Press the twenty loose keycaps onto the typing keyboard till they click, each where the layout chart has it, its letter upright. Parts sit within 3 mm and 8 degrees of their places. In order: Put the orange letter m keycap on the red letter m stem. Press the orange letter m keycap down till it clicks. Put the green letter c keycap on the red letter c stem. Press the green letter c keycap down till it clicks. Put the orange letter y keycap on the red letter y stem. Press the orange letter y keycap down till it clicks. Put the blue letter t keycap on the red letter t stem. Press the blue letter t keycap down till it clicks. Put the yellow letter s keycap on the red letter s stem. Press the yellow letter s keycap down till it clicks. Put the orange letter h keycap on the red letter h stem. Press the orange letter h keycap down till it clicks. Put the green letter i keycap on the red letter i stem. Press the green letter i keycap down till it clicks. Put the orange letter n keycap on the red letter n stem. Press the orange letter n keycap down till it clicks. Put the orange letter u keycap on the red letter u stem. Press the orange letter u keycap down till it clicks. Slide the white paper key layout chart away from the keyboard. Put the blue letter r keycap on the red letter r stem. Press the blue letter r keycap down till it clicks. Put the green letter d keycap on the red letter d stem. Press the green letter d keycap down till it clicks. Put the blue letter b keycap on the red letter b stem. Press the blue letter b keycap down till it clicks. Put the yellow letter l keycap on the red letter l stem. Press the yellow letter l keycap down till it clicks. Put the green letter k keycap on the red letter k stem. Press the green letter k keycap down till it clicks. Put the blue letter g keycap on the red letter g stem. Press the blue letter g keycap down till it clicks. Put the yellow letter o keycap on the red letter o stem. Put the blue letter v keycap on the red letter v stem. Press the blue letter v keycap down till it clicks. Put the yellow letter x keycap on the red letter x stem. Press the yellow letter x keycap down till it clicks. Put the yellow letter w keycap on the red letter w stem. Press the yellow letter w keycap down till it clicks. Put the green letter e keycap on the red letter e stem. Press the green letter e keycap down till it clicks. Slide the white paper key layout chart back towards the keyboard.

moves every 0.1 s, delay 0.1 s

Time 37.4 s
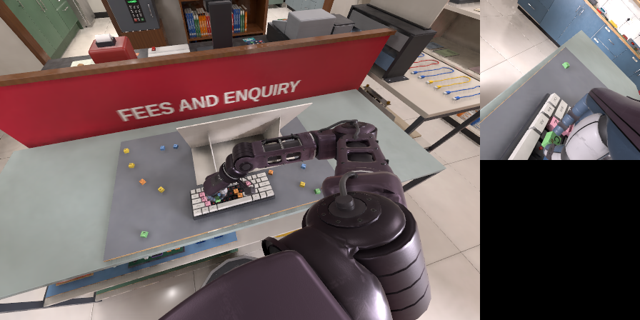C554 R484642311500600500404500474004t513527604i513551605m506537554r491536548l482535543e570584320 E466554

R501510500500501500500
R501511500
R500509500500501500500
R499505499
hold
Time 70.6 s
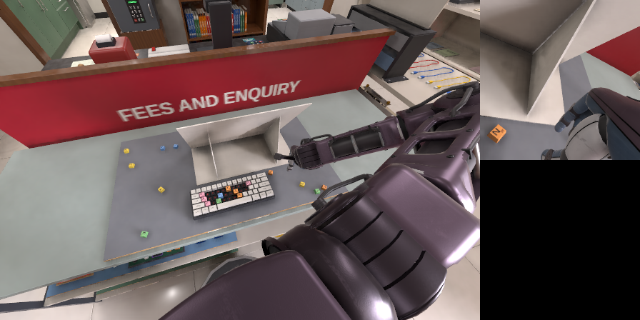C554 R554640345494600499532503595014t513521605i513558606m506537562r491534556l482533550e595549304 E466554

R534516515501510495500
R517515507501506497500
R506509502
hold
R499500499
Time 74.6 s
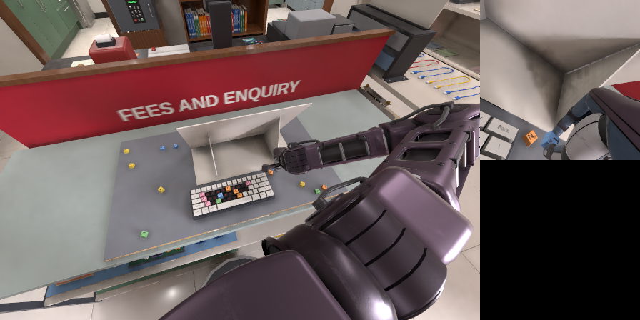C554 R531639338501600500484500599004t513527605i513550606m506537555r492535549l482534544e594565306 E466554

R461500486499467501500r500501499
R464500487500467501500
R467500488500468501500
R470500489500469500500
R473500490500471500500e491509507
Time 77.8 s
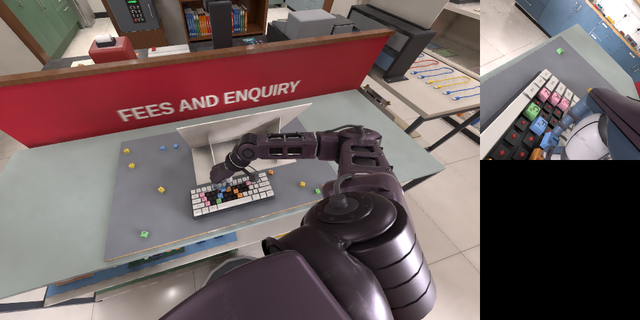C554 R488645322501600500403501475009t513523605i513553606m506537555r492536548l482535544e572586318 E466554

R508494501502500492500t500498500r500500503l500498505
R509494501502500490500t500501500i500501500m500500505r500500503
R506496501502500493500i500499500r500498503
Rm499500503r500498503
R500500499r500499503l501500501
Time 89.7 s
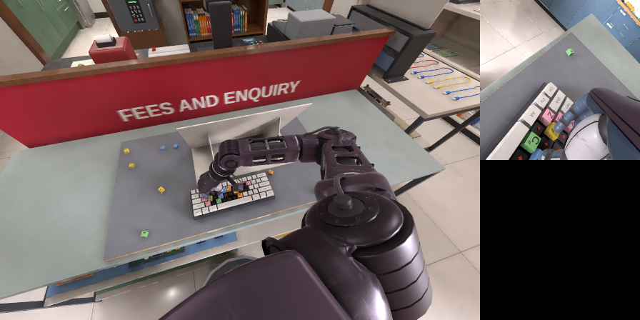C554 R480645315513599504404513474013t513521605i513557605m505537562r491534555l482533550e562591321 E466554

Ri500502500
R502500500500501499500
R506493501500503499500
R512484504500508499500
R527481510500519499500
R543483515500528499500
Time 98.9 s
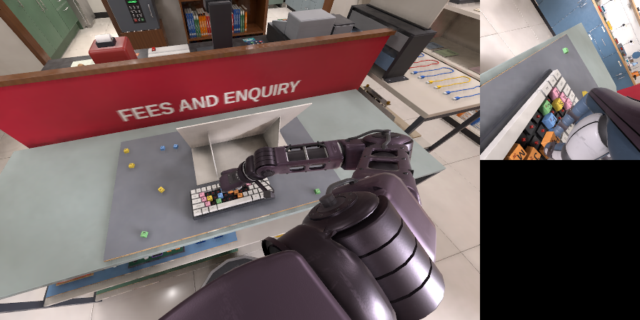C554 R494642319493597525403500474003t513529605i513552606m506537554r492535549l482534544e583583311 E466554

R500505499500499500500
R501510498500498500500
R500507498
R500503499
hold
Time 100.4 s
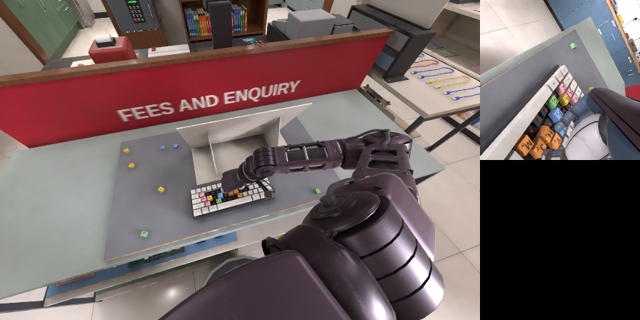C554 R498642319503596528404511475015t512521605i513559606m506537558r492534551l482533547e583583311 E466554

Rl500500502
R499500500500500499500m500500502r500500502
Rr500500502l500500502
Rm500500502
R499501499r500500502
R499506499m499500502
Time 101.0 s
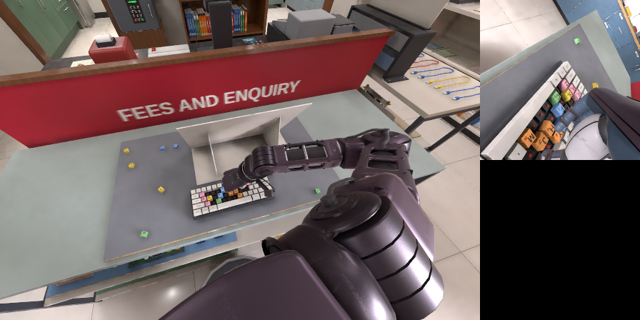C554 R499642320506596529404513476014t512520605i512558606m506537560r492534554l482533550e583583311 E466554

R499512499
R499509500
Ri500501500m500500501
hold
Ri500502500
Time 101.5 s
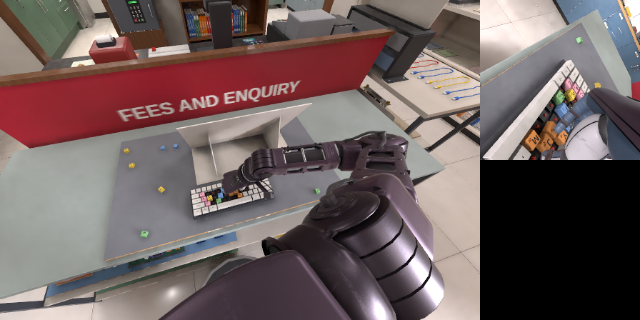C554 R498645320505596529404513476014t512520605i512557605m505536562r492534555l482533550e582585311 E466554

R501502500
R500494500500503499500
R500485500501506500500
R500482502502513501500
R502487504504521502500
R505494506505525504500
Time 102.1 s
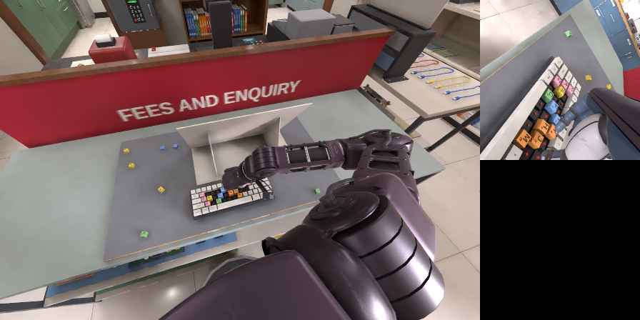C554 R499639321510595530401512495015t512520605i512558605m505536563r492534555l482533550e583584310 E466554

R509499508507527506500
R513501510509527507500
R517501511510526506500
R524501510512526504500i500499500
R529501508513525501500
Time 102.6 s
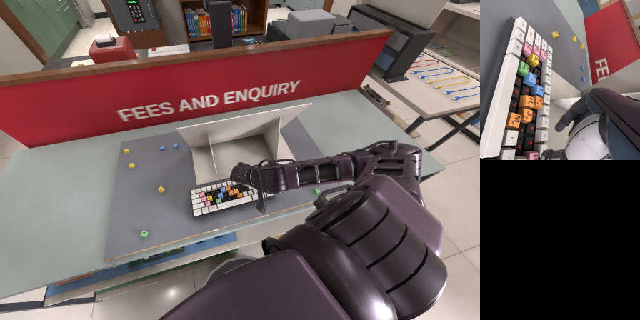C554 R508639326516591539410497544015t512520605i513558605m505536563r492534555l482533550e588586304 E466554

R533501506513523497500
R530501503510520496500
R520501501506514497500e504518477
R515501501504509496500e507529462
R514501500502507496500e505525462
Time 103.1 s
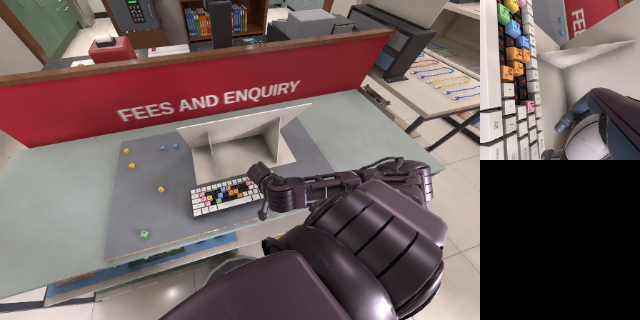C554 R522639328533583544428492569014t512520605i513558605m505536563r492534555l482533550e592593292 E466554

R513501499502506497500e503518468
R515501500502508497500e500523460
R523502499502512497500e498526450
R535503497501517497500e498521445
R544504495499520497500e496515444
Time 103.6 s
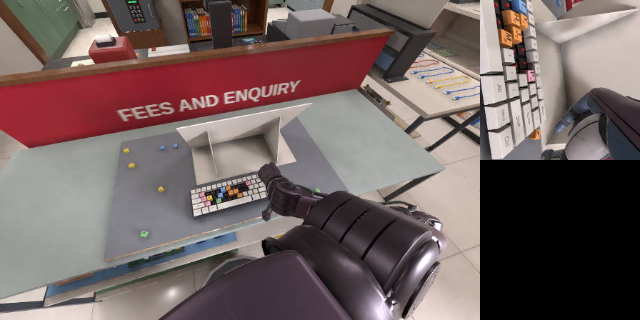C554 R535639328545581538443493582014t512520605i513558605m505536563r492534555l482533550e592605269 E466554

R552507493497523499500e492512439
R556509492496524502500e486510438
R556511491496522504500e489503449
R552512491496520505500e497495467
R538512494497514504500
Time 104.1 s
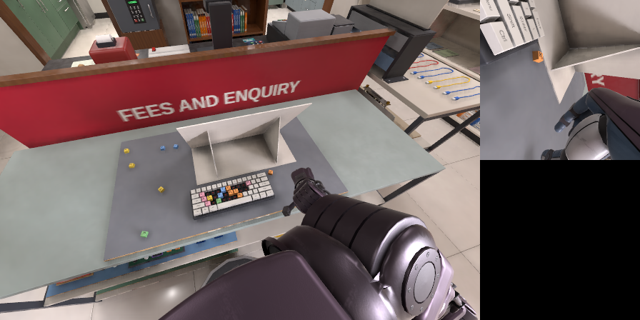C554 R565645323551585512480499598014t512520605i513558605m505536563r492534555l482533550e588607242 E466554

R523511497498508502500
R509506499499503501500
hold
hold
hold
R499500501
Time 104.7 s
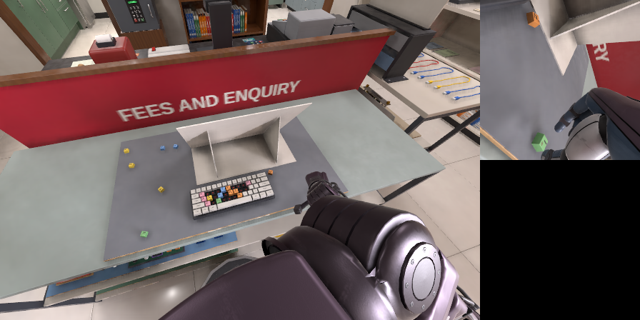C554 R571648322550586506487500599014t512520605i513558605m505536563r492534555l482533550e589605239 E466554

R500501501
R503507503
R506514504
R506515504
R505512504
R502506502
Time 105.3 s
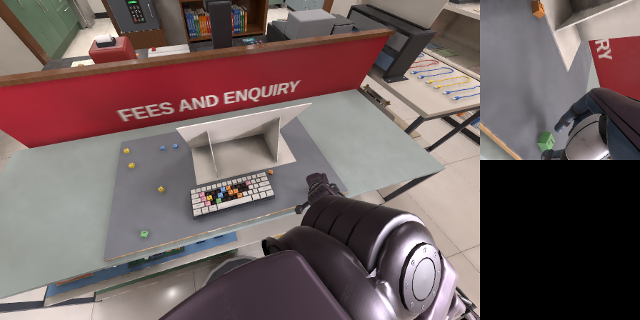C554 R574653323550586506487500599014t512520605i513558605m505536563r492534555l482533550e588606239 E466554

hold
R499500500
hold
Rt500506500i500494500
hold
Rt500506500i500494500
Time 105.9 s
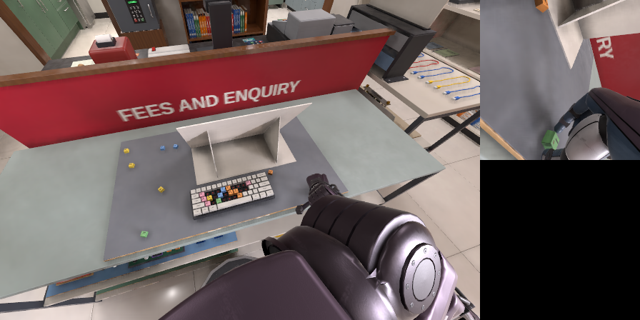C554 R574654324550586506487500599008t512524605i513554606m505536563r492534555l482533550e588606239 E466554

Rt500506500i501494500
Rt500504500
Rt501505498i501495498m500500499l501500499
R498499500t501509497i501491497m500500497r500500498l501500498
R493492499500499500500i501492497
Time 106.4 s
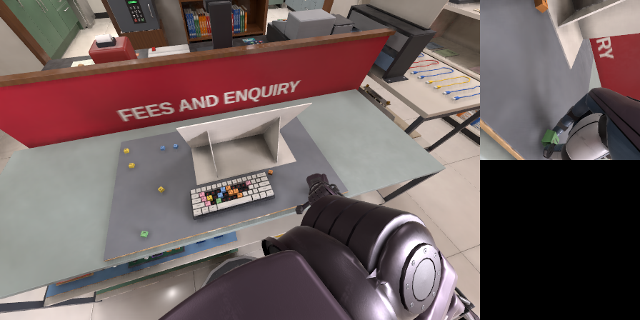C554 R574654324550586506487500599004t513526605i513551606m505537562r492534555l482533549e588606239 E466554

R486483499500496500500t501510497i502491497m500500497r500500498l501500498
R476476498500486500500m500500497r500500498l500500498
R468473497500476500500i501491497r500500498l500500498
R467479498500471500500
R470486498500469500500m500500497r500500498l500500498
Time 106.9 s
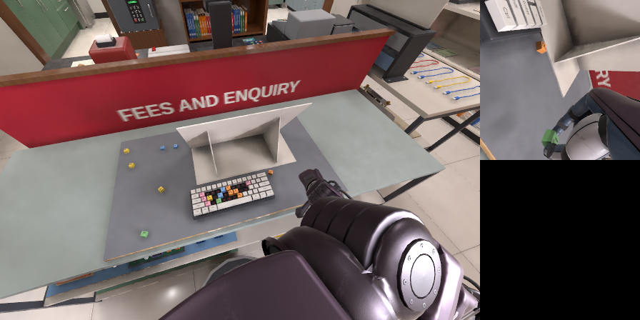C554 R561643323546586522457500590004t513527605i513551606m505537558r492534552l482533547e595598242 E466554

R471492498500469500500e517475510
R470495499499468500500e511485508
R468496500499467501500m500501499r500501498l500501499e508490511
R466497500500467501500e509490519
R463498500500467501500e512484534
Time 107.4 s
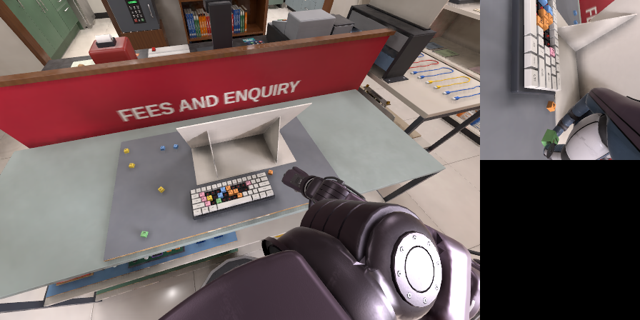C554 R545640323526586543414501551004t513527605i513551606m505538555r492535549l482534545e602590249 E466554

R462499500500468501500e512478548
R458500501500469500500
R456501501500471500500
R459500501499476501500
R463500501499480501500
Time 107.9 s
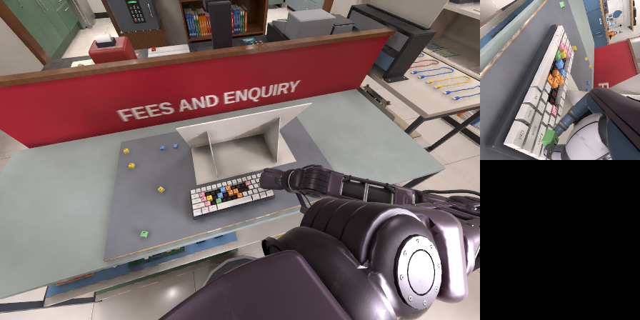C554 R522639323500586550400500499004t513527605i513551606m505538555r492535549l482534544e603582278 E466554

R469500501500485500500
R474500501500490500500
R478500501500492500500
R480501501500493500500
R479503502500495501500
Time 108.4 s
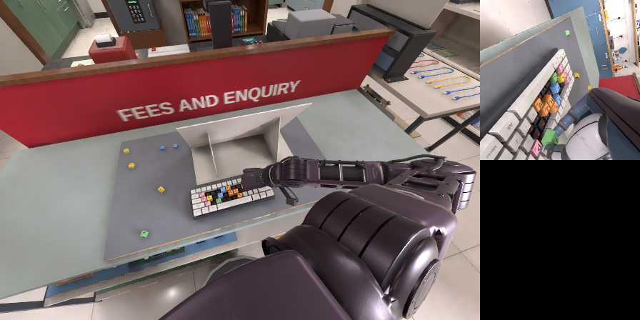C554 R509640324490586549402501480004t513527605i513551606m505538555r492535549l482534544e597583293 E466554

R478504503499496501500
R483506504500496500500
R488508504
R493505502500499500500
hold
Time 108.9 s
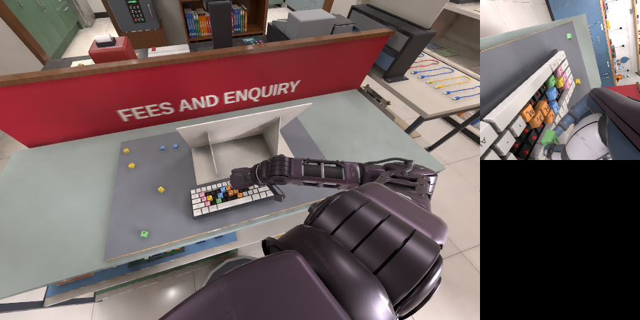C554 R501643326488586549403500474004t513527605i513551606m505538555r492535549l482534544e591591295 E466554

hold
R500505499500499500500
R501509498500498500500
R501510498
R500508499500499500500
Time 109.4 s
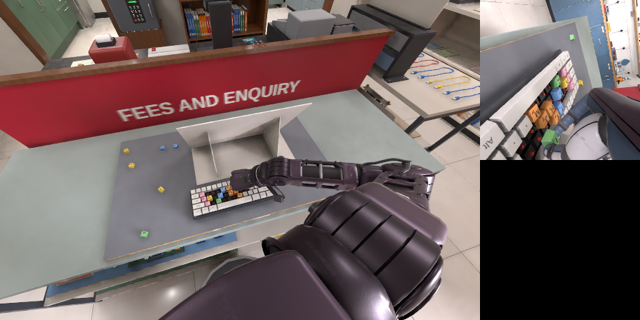C554 R502646325487586548404500473004t513527605i513551606m505538555r492535549l482534544e591591295 E466554

R499504499
hold
hold
Rt501505499i501495499
Rt500499500i500499500
R499499500t500498500i500502500
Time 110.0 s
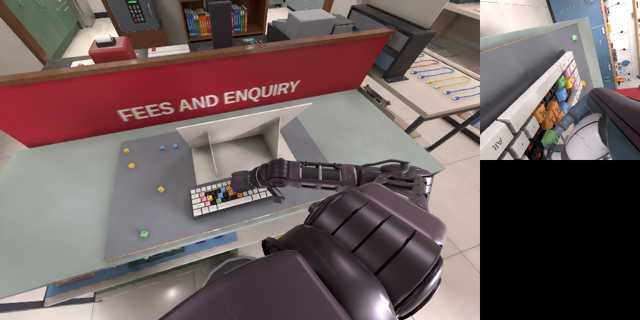C554 R501647325486586548404500472005t513526605i513551606m505538555r492535549l482534544e591592295 E466554

R500497500t500496500i500504500
R502494500500501498500t500494500i499507500m500500502r500500502l500500501
R505491500501503495500t500496500m500499504r500499504l500500502
R507491501502504493500m500500503l500500503
R508493501503505492500m500498504r499500503
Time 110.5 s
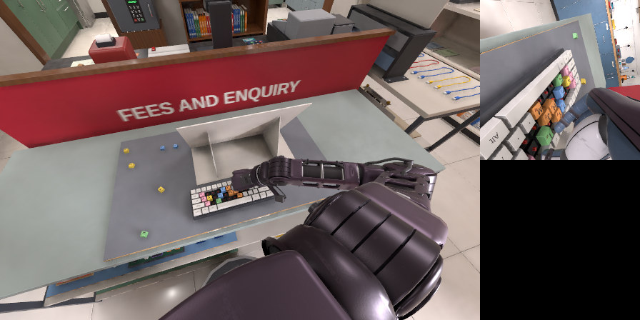C554 R504644325493587550403506475014t513521605i512558606m505537558r492534552l482534546e592590295 E466554

R506495501502504494500m500499503r500500502l500500502
Rm500499503r500500502
Rl500500501
Rr500500501l500500501
Rm500501501r500500501
Rl501499501
hold
R498500500
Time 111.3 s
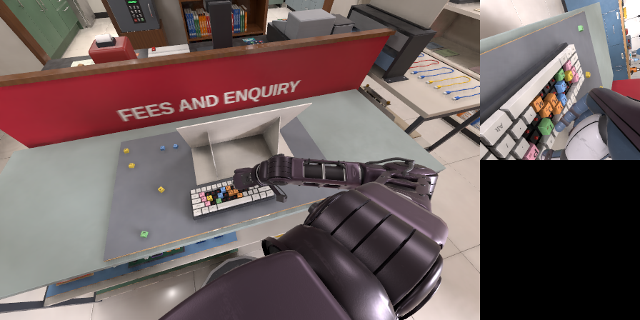C554 R506642326499586551403512479015t513520605i512559606m505537562r492534555l482533550e592590295 E466554

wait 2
R499500499
hold
R499504499
R500510499
R500510499
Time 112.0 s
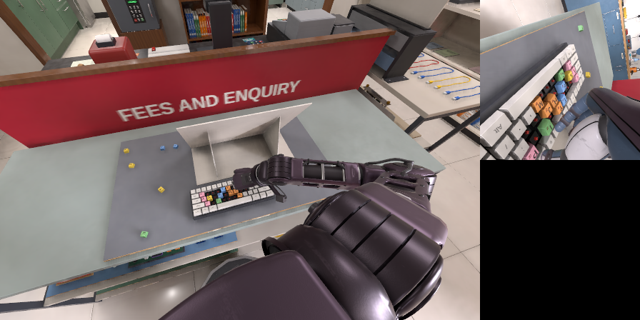C554 R506644326499586551403512479015t513520605i512559606m505537562r492534555l482533550e591592295 E466554

R500505500i500499500
R500503500500500499500i501500500
hold
hold
R500493503500498499500i501500500
R500484506500495498500
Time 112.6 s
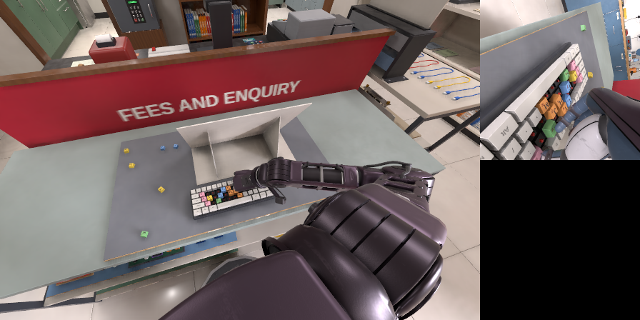C554 R506645326499586551403511479014t513520605i512558606m505537562r492534555l482533550e591591296 E466554

R500482513500488498500
R501486518500483498500
R501492519500482499500
R501496516499483500500
R503499512499484501500
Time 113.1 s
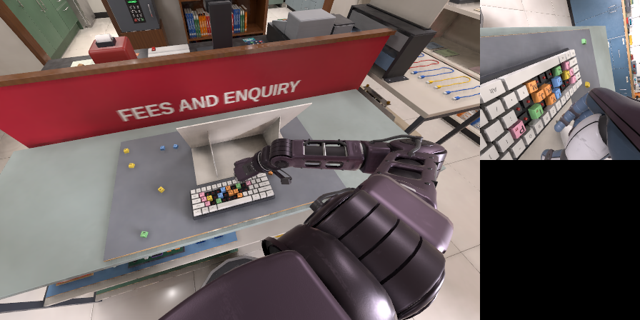C554 R506638333488586550412514454014t513520605i513558606m505537562r492534555l482533550e591578305 E466554

R505500508499485501500
R510500507498486501500
R516500507497487501500
R524502507497488502500
R531503507498489501500
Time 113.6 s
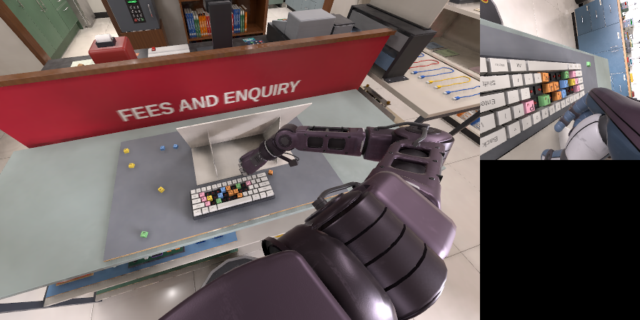C554 R512638338474587541427510433014t513520605i513558606m505537562r492534555l482533550e592572306 E466554

R534505507498487501500
R533507507498484502500
R534509508498480502500
R535511508497478502500
R530513507497479502500
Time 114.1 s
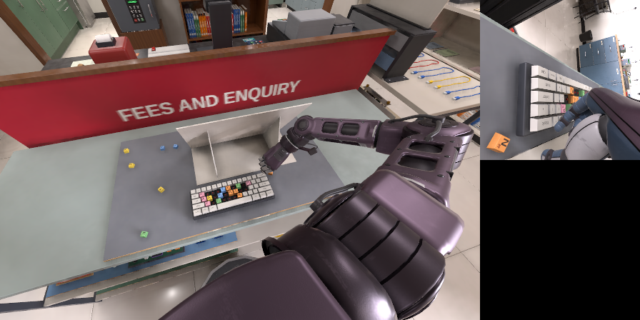C554 R530642342460587528450505414014t513520605i513558606m505537562r492534555l482533550e593572305 E466554

R522514505497482502500
R511512503498488501500e489518504
R503509501499494500500e492510504
R499505500500497499500e495504503
hold
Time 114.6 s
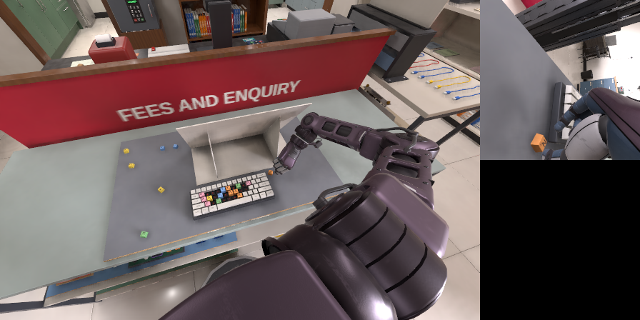C554 R538648344452587515471500404014t513520605i513558606m505537562r492534555l482533550e588581307 E466554

hold
hold
R495507499
R491513499e493508504
R490514499e492507505
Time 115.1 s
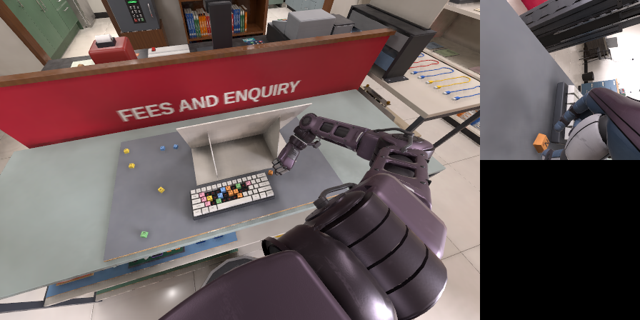C554 R537650343452587514471500404014t513520605i513558606m505537562r492534555l482533550e586583308 E466554

R491511499e494506503
R495507499e496504502
hold
hold
R499499499
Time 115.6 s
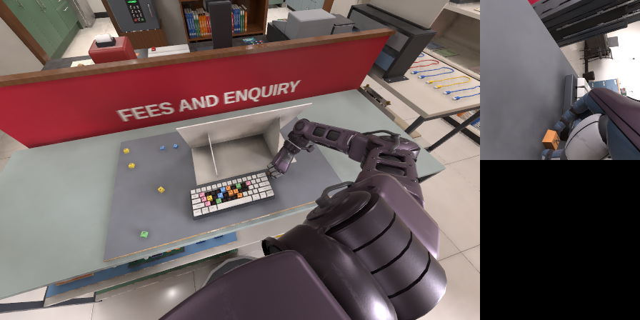C554 R534654344452587514471500404014t513520605i513558606m505537562r492534555l482533550e585584309 E466554

Rt500506500i500495500
hold
Rt500506500i500494500
Rt500505500i500494500
Rt500505500i500494500
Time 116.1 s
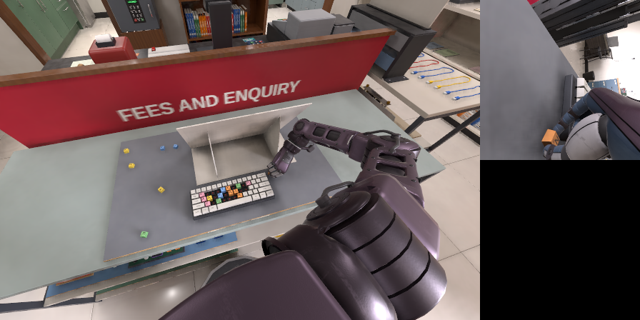C554 R534654343453587514471500404005t513526605i513552606m505537562r492534555l482533550e585584309 E466554

Rt500504499i500496499
Rt501508497i501492497m500500498r500500498l500500499
Rm500500497l500500498
R500499499t501511497i502490497r500500497
R502493498500501500500m500500497l500500498
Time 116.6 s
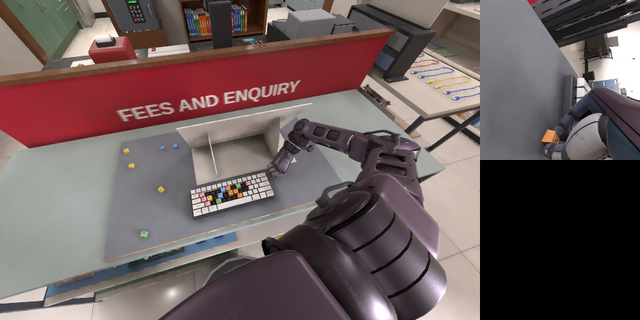C554 R534654343453587514471500404004t513527605i513551606m506537560r492534553l482533548e585584308 E466554

R502487496500503500500r500500498l500500498
R495480493500507499500
R486476490500511499500t501509497m500500497r500500498l501501498
R474479487500516499500
R464484485500519499500
